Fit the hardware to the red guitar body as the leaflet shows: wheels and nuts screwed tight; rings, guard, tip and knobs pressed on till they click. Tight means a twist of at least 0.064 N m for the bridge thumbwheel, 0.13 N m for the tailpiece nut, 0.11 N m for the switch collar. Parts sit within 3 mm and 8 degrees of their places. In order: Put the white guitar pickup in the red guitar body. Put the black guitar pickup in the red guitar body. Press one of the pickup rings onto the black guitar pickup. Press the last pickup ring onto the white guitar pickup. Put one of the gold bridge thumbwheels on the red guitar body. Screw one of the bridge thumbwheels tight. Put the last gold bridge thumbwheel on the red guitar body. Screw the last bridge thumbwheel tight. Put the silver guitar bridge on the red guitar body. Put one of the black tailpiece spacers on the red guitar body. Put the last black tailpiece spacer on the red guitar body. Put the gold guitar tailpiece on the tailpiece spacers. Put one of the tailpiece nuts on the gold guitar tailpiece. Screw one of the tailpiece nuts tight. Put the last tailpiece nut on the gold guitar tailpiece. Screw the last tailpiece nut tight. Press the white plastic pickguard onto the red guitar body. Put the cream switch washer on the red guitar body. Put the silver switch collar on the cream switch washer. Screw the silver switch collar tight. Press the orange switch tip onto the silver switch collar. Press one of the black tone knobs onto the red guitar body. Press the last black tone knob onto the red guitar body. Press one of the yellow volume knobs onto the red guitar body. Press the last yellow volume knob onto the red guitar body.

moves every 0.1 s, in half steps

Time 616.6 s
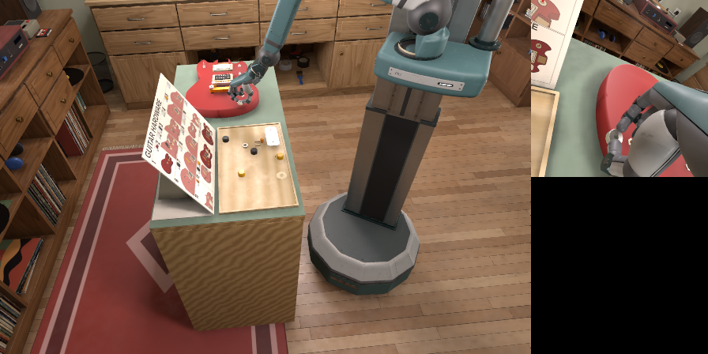C547 R473704545495599490411500547006t518531607i518560608m507544565e541573525

R468490612501516501500
R468492609501514501500
R469492602500514500500
R473492592500512500500
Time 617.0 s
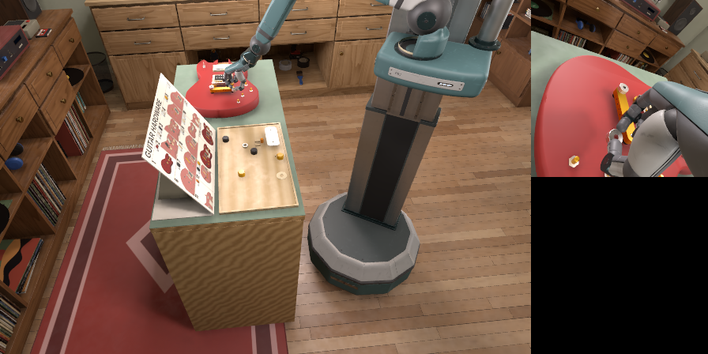C547 R466702566495599491417501556006t518531607i518560608m507544565e542579534

R480494572501508501500
R489498550501506501500
R494498524t499502498i500496498
R499498510m500500501
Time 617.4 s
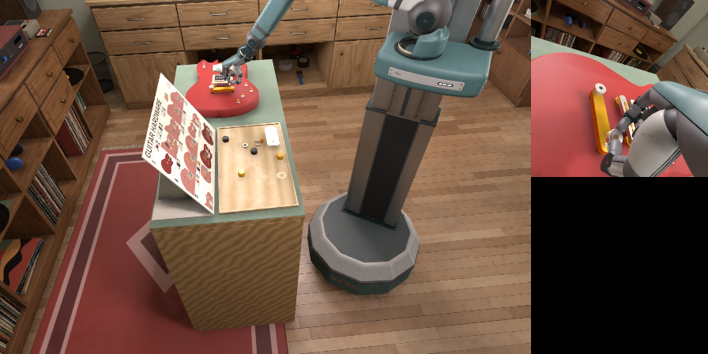C547 R464702575494599491419500559006t518531607i518560608m507544565e543583538

Rm500500502
hold
Rm500500502
hold
R500500497
R501504499500496494500
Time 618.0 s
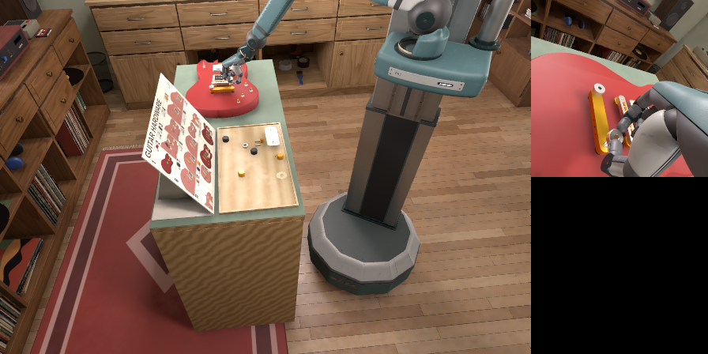C547 R464702575494599492419500559006t517531607i518560608m507544567e543583538

R501510499500494492500
R501512501
R499510501500498497500
R500506500
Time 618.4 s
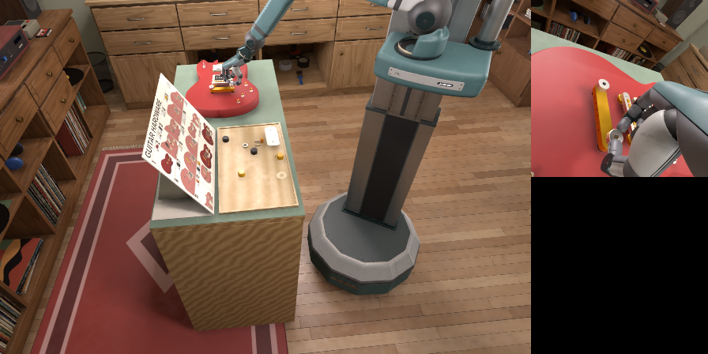C547 R464704575498600492417503556006t517531607i518560608m507544567e543585538

hold
hold
R501502499501498499500
R501504499501496499500
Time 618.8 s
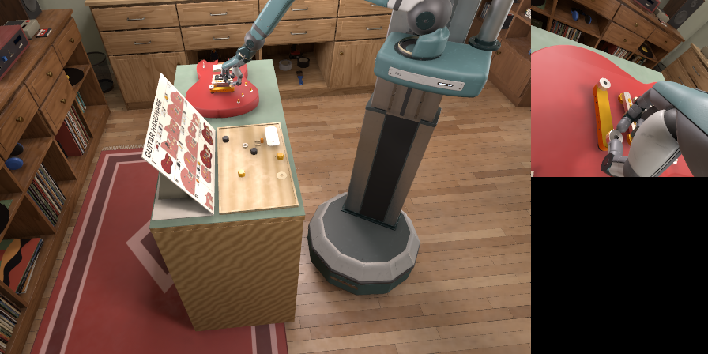C547 R464704575499600492417504555006t517532607i518560608m507544568e542585538

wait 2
Ri501496499
Rt500501500i500499500
Rt500499500i500501500
Rt500496501i500503500
R500502500t500495501i500504500
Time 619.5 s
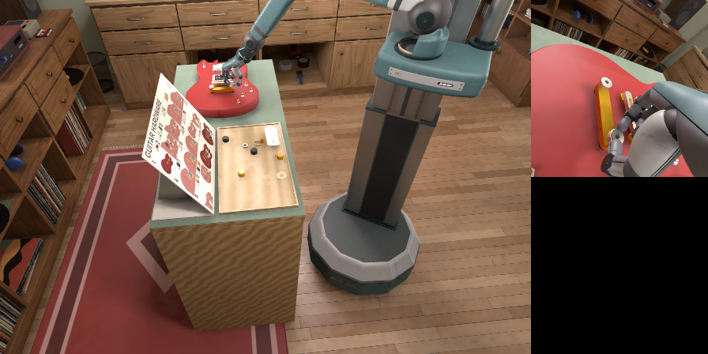C547 R464705575500600492417504555008t517530607i518562608m507544568e542585538

R499500501500500500500t500498500
Rm500500502
Rm500499504
Rm500499505
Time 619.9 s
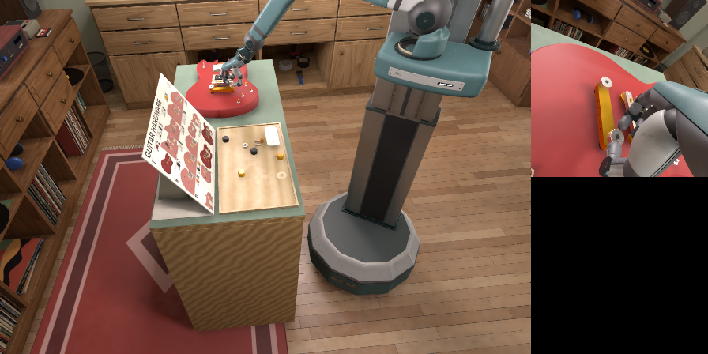C547 R464705575500600492417504555011t517528607i518565608m507544569e542586538

hold
Rm500500503
hold
hold
R506504505501500501500
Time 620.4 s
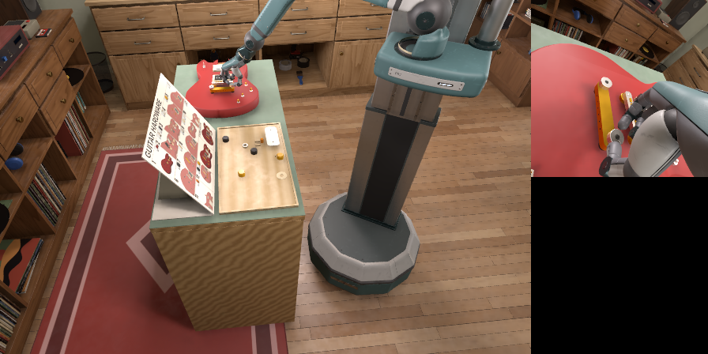C547 R464705575500600492417504555011t517528607i518565608m507543574e542586539

R510510509504500504500
R510512509504498504500
R507510510504498504500
hold
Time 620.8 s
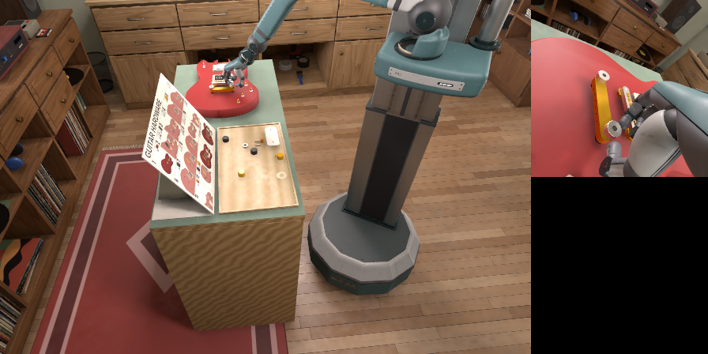C547 R466707577497600496416500554011t517528607i518565608m507543574e543587540

hold
hold
R492500509
R482500513
R486502498
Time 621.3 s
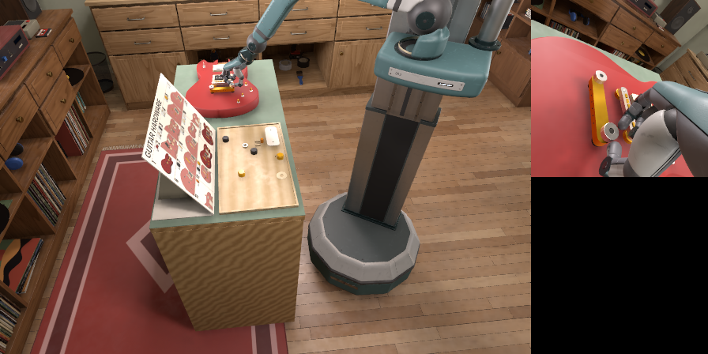C547 R464707579497600496416500555011t517528607i518565608m507543574e543588540

R492500476500496500500
R485498472500494500500
R476498475500494500500t503500499i500500499
R498500476
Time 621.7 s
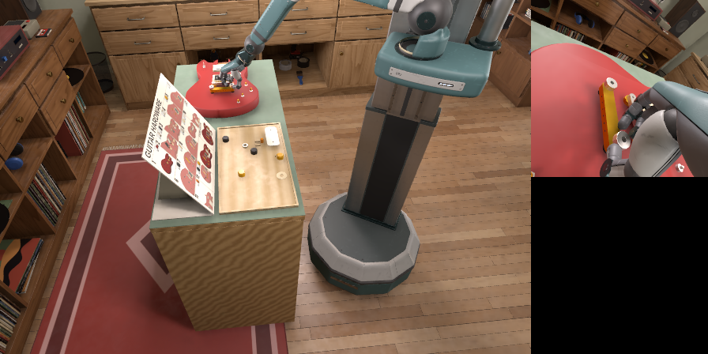C547 R462707574497600496414500552012t517527608i518565608m507543574e541589538

R527500476t502502498
R532498494500502500500
R518498519500504500500t500501500
R518502530499506499500
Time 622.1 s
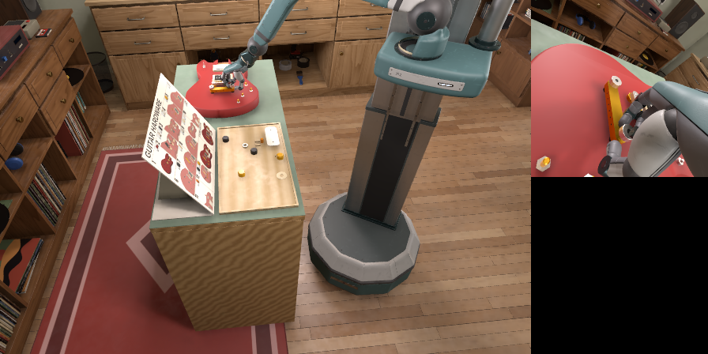C547 R465707573497600496415500552012t518529606i518568609m507543574e542586538

R525500526499506499500t499500501i499497499
R502498527500504500500i499496499
R471498525
R468502506500498500500i500499500
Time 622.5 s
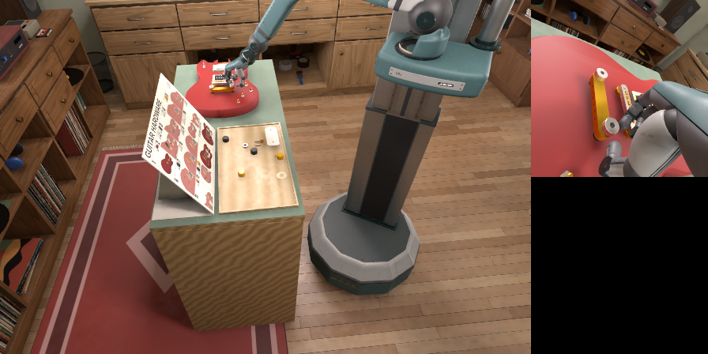C547 R465707578497600496416500555011t518529607i517565608m507543574e543588540

R482502481500496500500
R483498471501494501500i500501500
R476498475
R498500476500496500500t503502498
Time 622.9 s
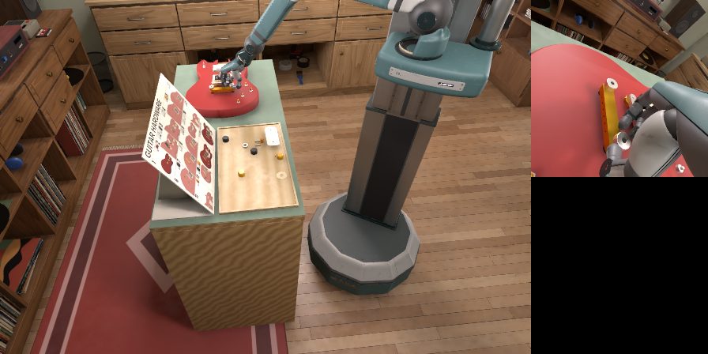C547 R462707574497600496414500552013t517527608i518565608m507543574e541589538

R527498476t502503498
R532498494500502500500
R519498520500506500500t499500500
R518502530
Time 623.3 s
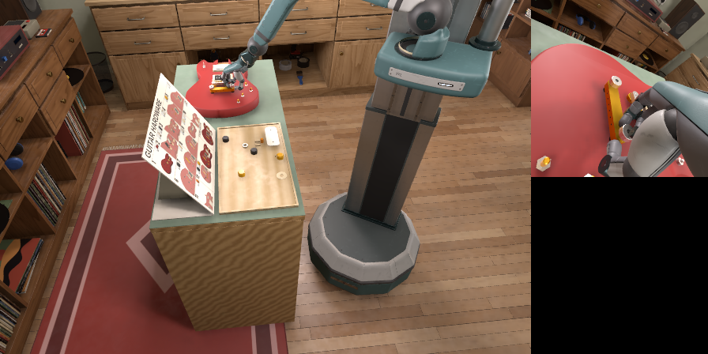C547 R465707573497600496415500552012t518529606i518568609m507543574e542586538

R525502526500506500500i500496499
R502500527
R471498525i500496499
R468500506i500500499
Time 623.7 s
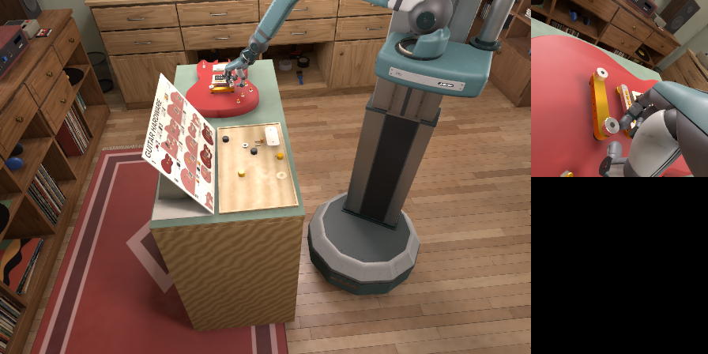C547 R465707578497600496416500555011t517528606i518565608m507543574e543588540

R482502481500496500500i500501500
R483498471500494500500
R476498475500494500500t503501500
R498500476
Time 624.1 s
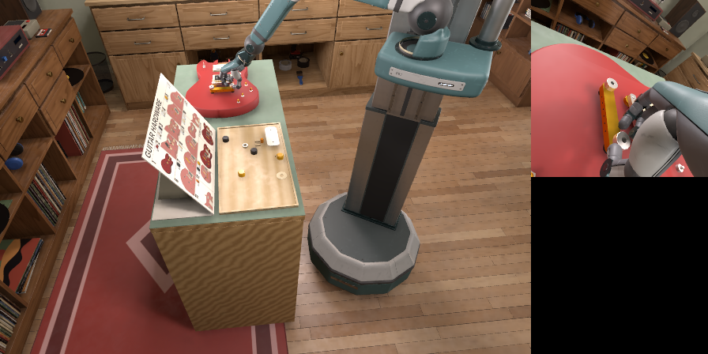C547 R462707574497600496414500552012t517527607i518565608m507543574e541589538

R527500476t502502499
R532498494500502500500
R518496519500504500500t499500500
R518500530500506500500t499500500
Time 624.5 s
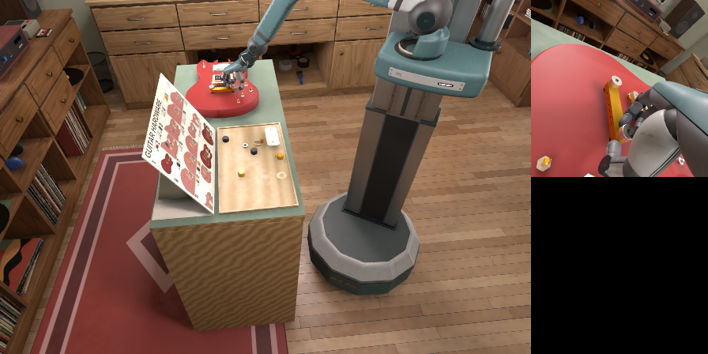C547 R465707572497600496415500552012t518529606i518568609m507543574e542586538

R525502529500506500500i500496499
R502500527
R471500525i500497499
R468500506i500500499
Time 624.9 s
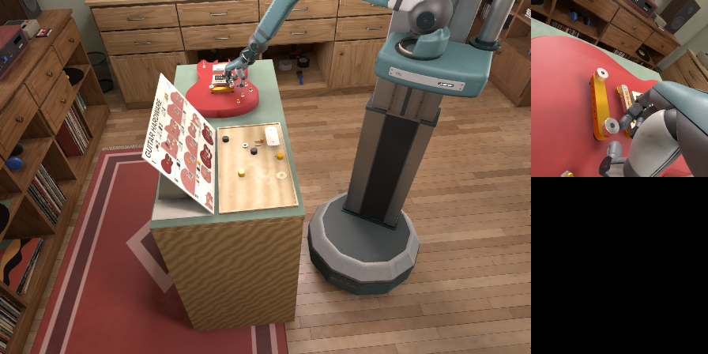C547 R465707578497600496416500554010t517529606i517565608m507543574e543588540

R484502482500496500500i500501500
R483498471500494500500
R476498475500494500500
R496498475t503501499
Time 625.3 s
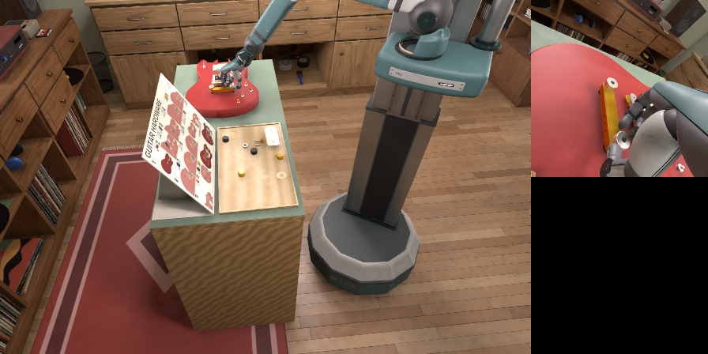C547 R463707574498600495415500552012t516527607i518565608m507543574e541589538

R527498476
R532498494500502500500t501501499
R519498520500504500500t500501500
R518502530500506500500i500498499
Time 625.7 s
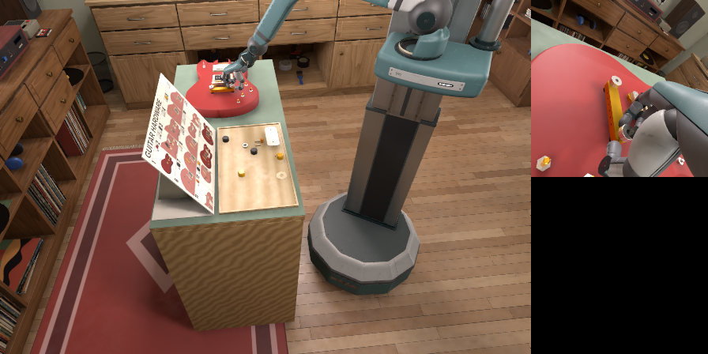C547 R465707573497600496415500552012t518529606i518568609m507543574e542586538

R524502527500506500500t499500500
R502500527i500496498
R471498525500502500500i500497499
R468500506500498500500i500499500
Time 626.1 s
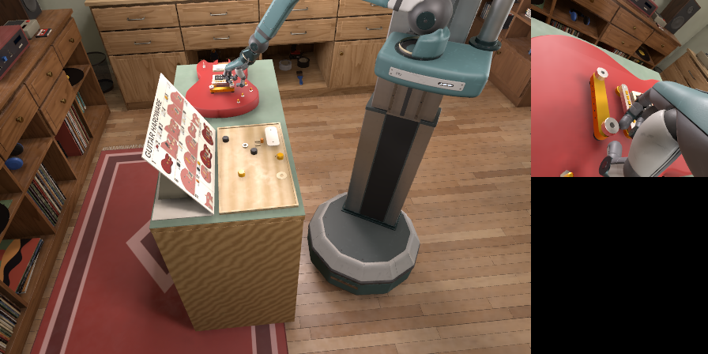C547 R465707578497600496416500555010t517529606i518565607m507543574e543588540

R482502481500496500500
R483498471500494500500i500501500
R476498475t503501500
R496498475500496500500
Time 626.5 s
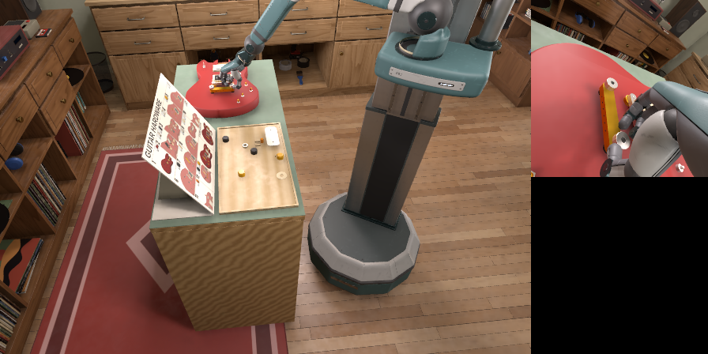C547 R462707574498600495415500552012t517527607i518565607m507543574e541589538

R527498476t502502499
R532498494500502500500
R518498522500506500500t499500500
R506502538500506500500t499500500i500498500
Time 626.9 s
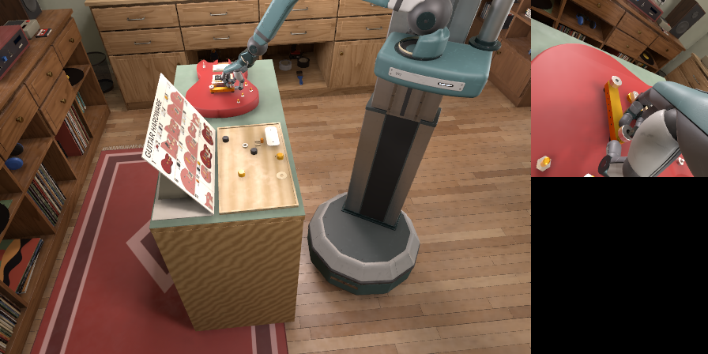C547 R465707573497600496415500552012t518529606i518568608m507543574e542586538

R507502537500506500500
R507500522i500498500
R502498507
hold
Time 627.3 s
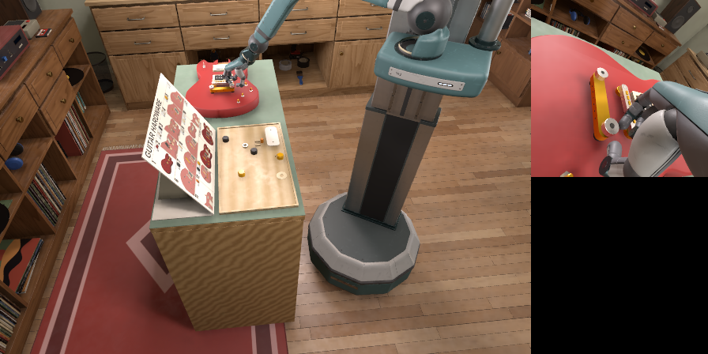C547 R466707578497600496416500555011t517529606i518565608m507543574e543587540

R500500500
R499500501
R487498505
R476500508
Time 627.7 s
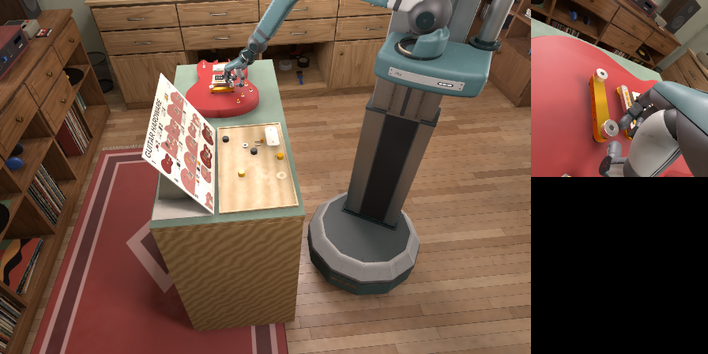C547 R465707578497600496416500555011t517529606i518565608m507543574e543587540

R481500494500498500500
R492500476500496500500
R483498471500494500500
R475498474t504501500
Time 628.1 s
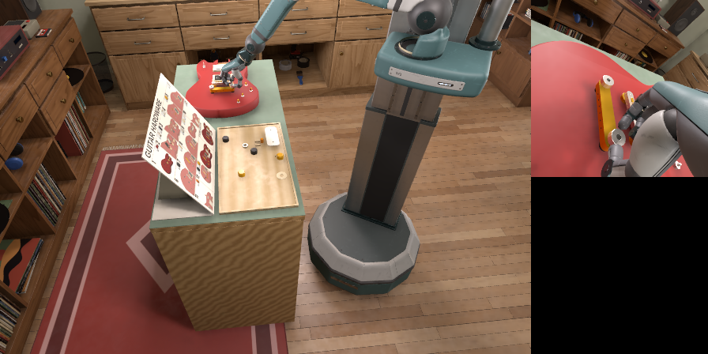C547 R463707575498600495415500552013t515527607i518565608m507543574e542588538

R498498476501496501500t504502499
R529500478
R532498497500502500500t500501499
R518498519500506500500
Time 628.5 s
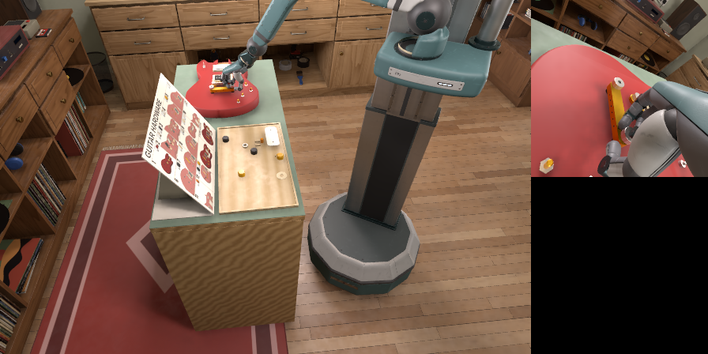C547 R465707571497600496414499551011t519529606i518566608m507543574e542585537

R517502529499506499500t499500500
R525502526499506499500
R502500527i500497498
R471498525
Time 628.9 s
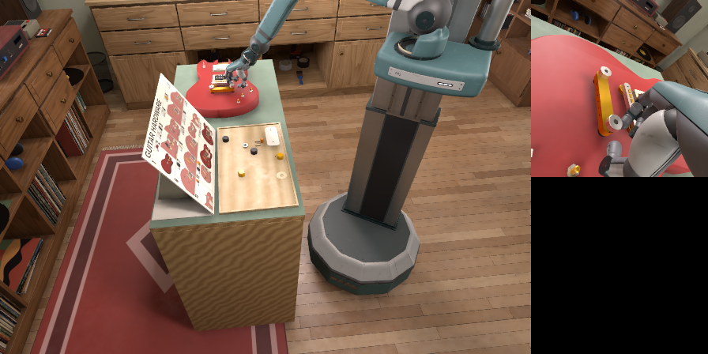C547 R467707577497600495416500554011t518529606i517565608m507543574e543586540

R468500506500498500500i500499500
R482502481500496500500
R482498472501494501500i500501501
R474498476
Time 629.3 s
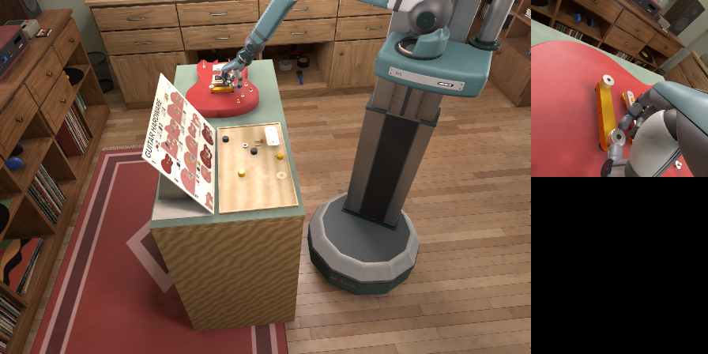C547 R463707575498600495415500552012t515527607i518565608m507543574e542589538

R496498475500498500500t503502499
R527500476
R534498496500502500500
R519498520500504500500
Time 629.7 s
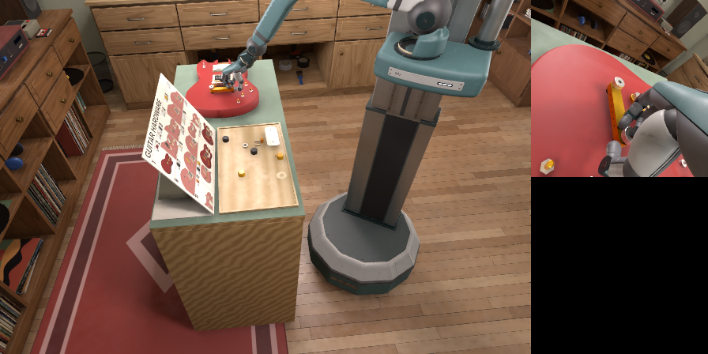C547 R465707571497600495414500552011t518529607i518566608m507543574e542585537

R515500528500506500500t499500500i500499499
R524502527500506500500
R502500527i500497499
R471500525i500496499
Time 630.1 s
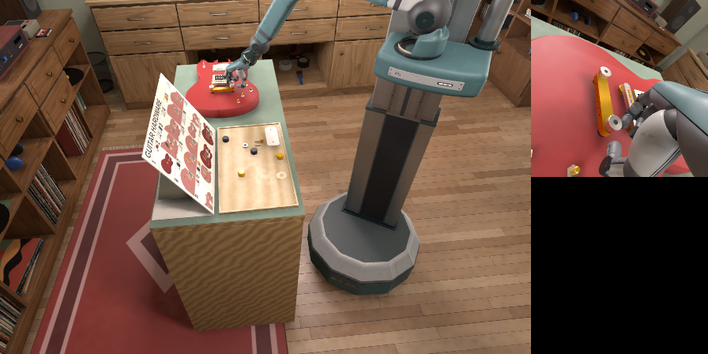C547 R467707577497600496416500554011t517529607i518566608m507543574e543586540

R468500506500498500500i500499500
R484502479500496500500
R482498472500494500500i500501500
R474498476t504501499
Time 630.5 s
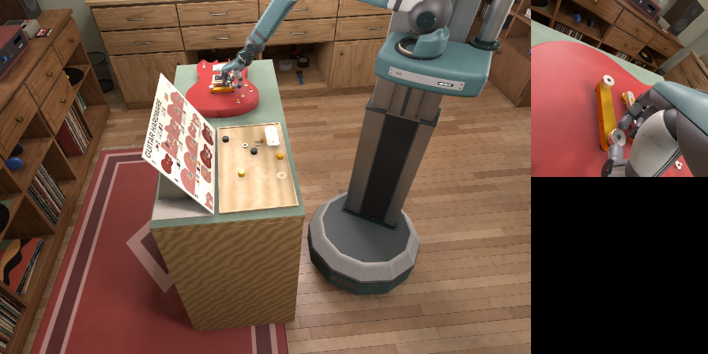C547 R463707576497600495415500553012t514527607i518565608m507543574e542589538

R498498476500496500500
R527498476t502503498
R534498496500502500500t500501499
R518498519500506500500
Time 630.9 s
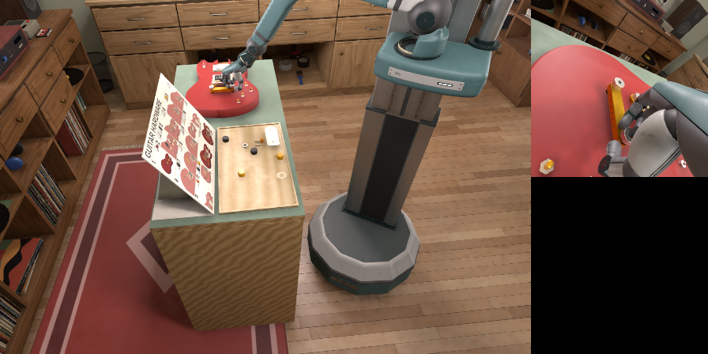C547 R465707571497600496414500551011t518529606i518566608m507543574e542585537

R517500529500506500500t499500501
R524502527500506500500
R502500527i500497499
R471500525
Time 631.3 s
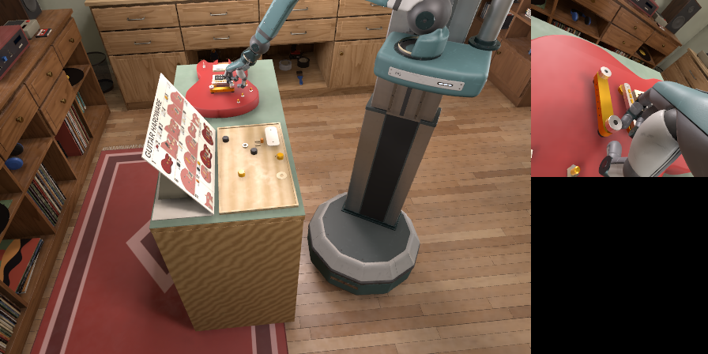C547 R467707577497600496416500554011t518529607i518566608m507543574e543586540

R468500506500498500500i500499500
R484502479500496500500
R482498472501494501500t502502499
R475498474
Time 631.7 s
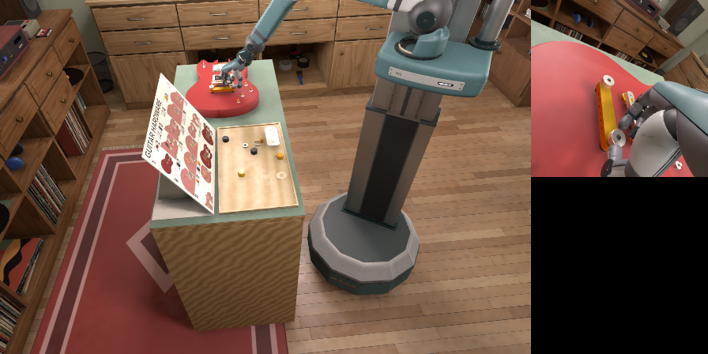C547 R463707575497600496415500552013t515527608i518565608m507543574e542589538

R498498476500498500500
R529498478t501503498
R534498496t500501499
R518498519500504500500
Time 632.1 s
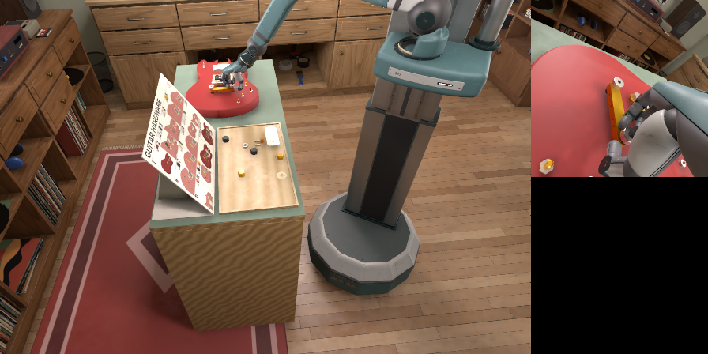C547 R465707571497600496414500551011t518529606i518566608m507543574e542585537

R517500529500506500500t500499500i500499499
R524500527500506500500
R504500525i500497499
R471500522
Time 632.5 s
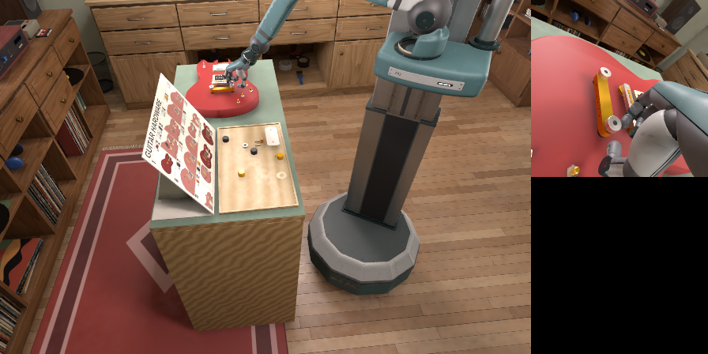C547 R467707577497600496416500554011t518528606i517566608m507543574e543586540

R468502506i500499500
R484502482500496500500
R483498474t501501500
R476496475500496500500
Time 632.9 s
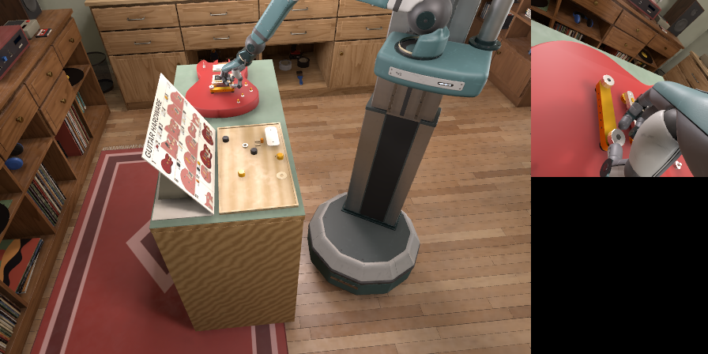C547 R463707575497600495415500553012t516527607i518565608m507543574e542588538

R498498479500496500500t502502499
R526500481
R531500496500502500500
R515498519500504500500
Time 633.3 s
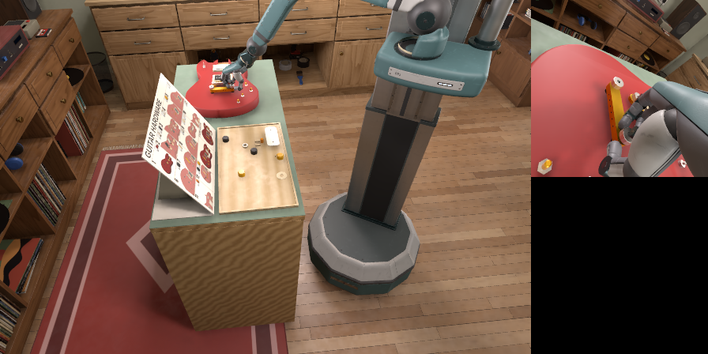C547 R465707572497600496414500552011t518529606i517567609m507543574e542586537

R506500532500506500500i500499499
R507500534500506500500i500498499
R507498522
hold
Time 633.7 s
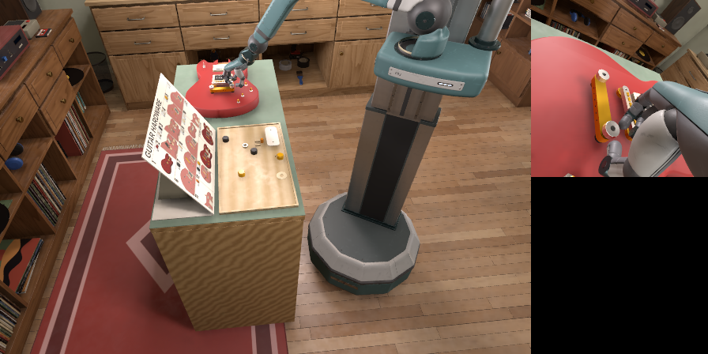C547 R466707578497600496416500554011t518529606i517565608m507543574e543587540

hold
R500502500
hold
hold
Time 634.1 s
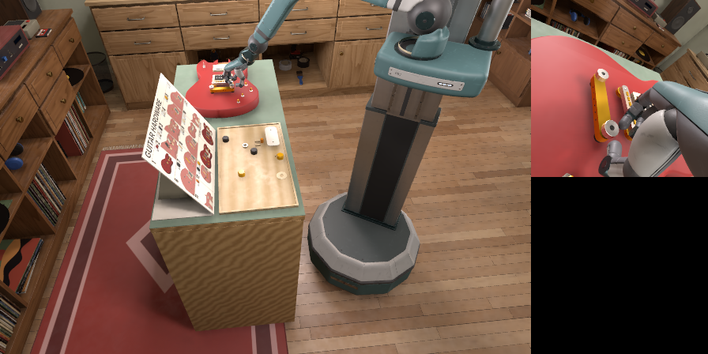C547 R466707578497600496416500554010t518529606i517565608m507543574e543587540

R487498505
R479498508
R484500494500498500500
R491500478500496500500
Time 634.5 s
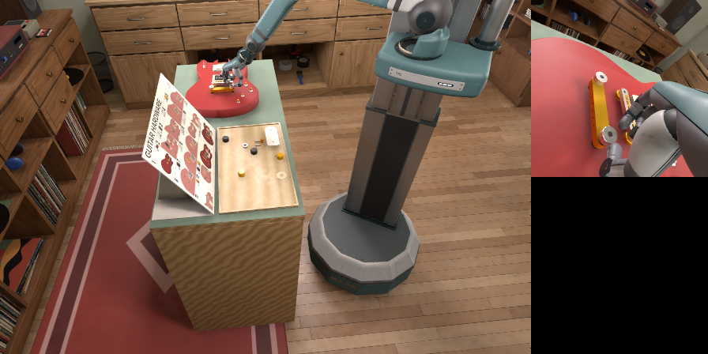C547 R464707578497600496416500554012t516527607i517565608m507543574e542588540

R482500475500496500500
R475498480500496500500
R501498479
R527498479t501503499
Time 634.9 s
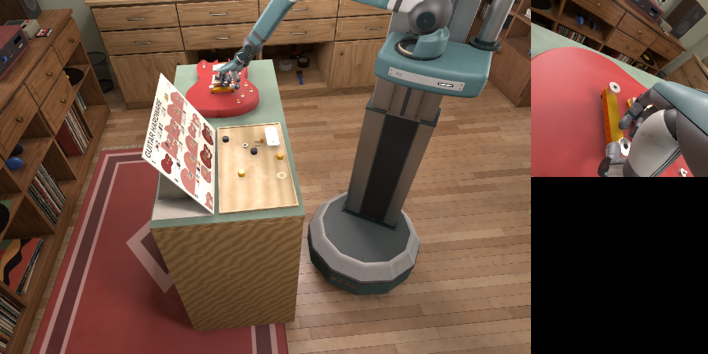C547 R462707573497600495414500552011t518528606i517565608m507543574e541588537

R531500496500502500500t500501500
R515500516500504500500
R518502528
R524502525500506500500
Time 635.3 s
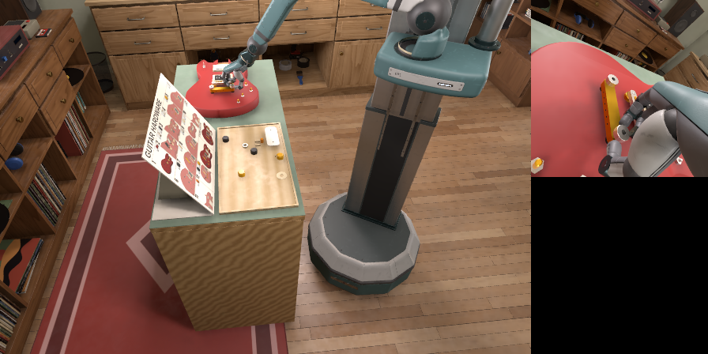C547 R466707574497600496415500553012t518529606i517568608m507543574e542586538

R502500524i500496499
R473500524
R469500504500498500500i500499500
R484500482500496500500i500501500
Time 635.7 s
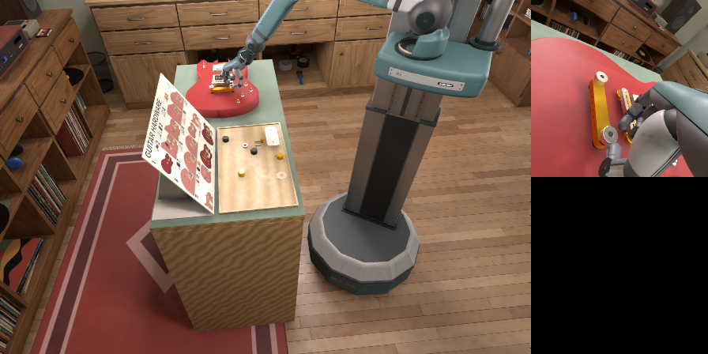C547 R464707578497600495416500554012t517527607i518564608m507543574e542588540

R485498475500494500500
R476498478
R498500479500498500500
R525498479t501502498
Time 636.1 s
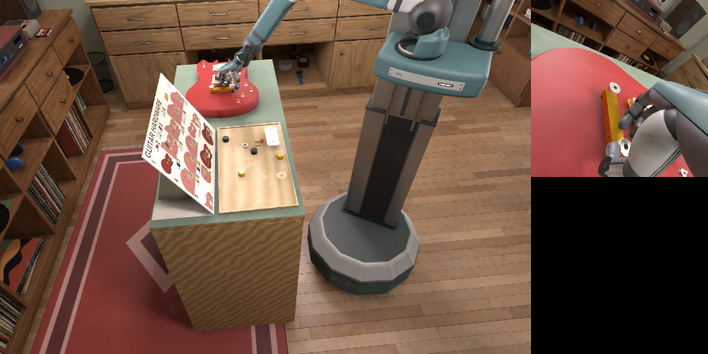C547 R461707573497600495414500552012t518528607i518565608m507543574e541588537

R531498496t500501499
R518498516500504500500
R518502525t499499500
R525502523499506499500i500496499
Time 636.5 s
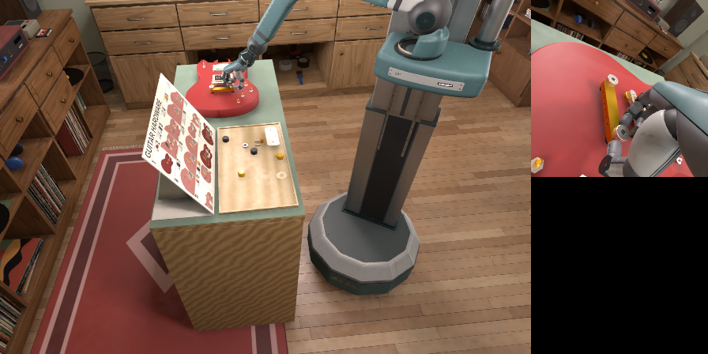C547 R466707574497600496415500553012t518529606i517568608m507543574e542585538

R512500519500504500500i500496499
R494500516
R486500509
Ri500501500
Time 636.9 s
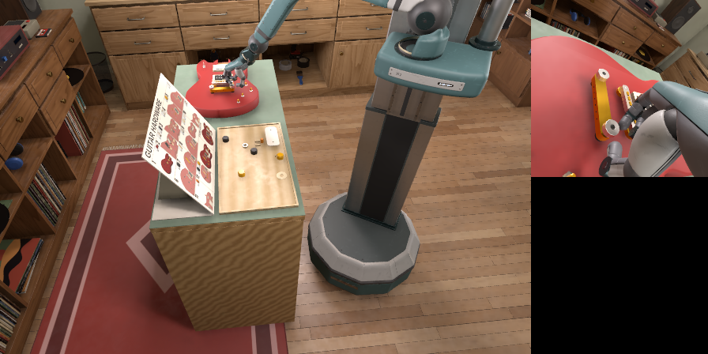C547 R466707577497600496416500554011t517528606i518564608m507543574e543587540

Ri500501500
hold
R500500500501496499500t500499501i500502500
R494502495515476492500
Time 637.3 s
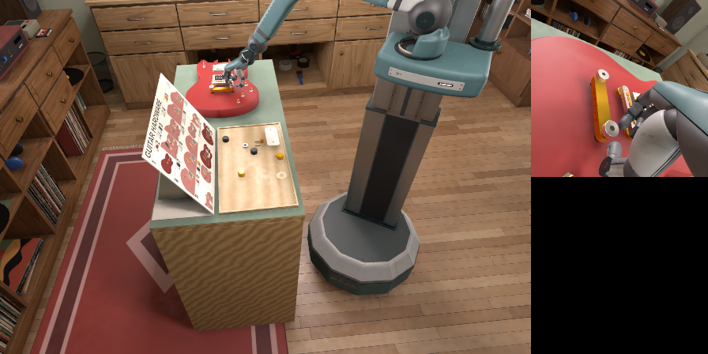C547 R466707577498600496416500554012t517528606i518566608m507543574e543587540

R491500489529454486500
R491500486535448486500t500499500
R492500488531454490500
R497500494520474494500
